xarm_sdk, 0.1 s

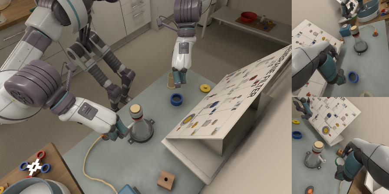R 604 -540 1053, 0 -1 -100, 99 14 0, 20, tips 25 30 133, 25 86 136, 8 56 81. L 692 -211 1023, 0 0 -100, -42 91 0, 25, tips 24 -27 133, 25 -90 135, 9 -55 93. Camera 848 -641 1525, -37 47 -80, 86 51 -9
right.set_servo_cartesian([604.1, -540.4, 1053.1, -179.7, 0.3, 97.9])
right.set_gripper_position(144)
right.move_thumb(24.7, 29.9, 133.3)
right.move_index(25.1, 85.5, 135.9)
right.move_middle(8.4, 55.5, 80.7)
left.set_servo_cartesian([691.9, -210.8, 1023.4, 179.9, 0.0, -155.0])
left.set_gripper_position(179)
left.move_thumb(23.9, -26.6, 133.3)
left.move_index(24.8, -89.5, 134.9)
left.move_middle(8.8, -54.6, 92.7)

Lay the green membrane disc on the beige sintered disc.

right.set_servo_cartesian([609.7, -515.7, 1056.1, -179.9, 0.1, 98.0])
right.set_gripper_position(39)
right.move_thumb(24.8, 32.8, 132.3)
right.move_index(25.4, 80.9, 134.5)
right.move_middle(8.4, 55.6, 80.6)
left.set_servo_cartesian([691.8, -210.8, 1023.5, 180.0, 0.1, -155.0])
left.set_gripper_position(180)
left.move_index(24.8, -90.3, 134.9)
left.move_middle(8.8, -54.6, 92.2)
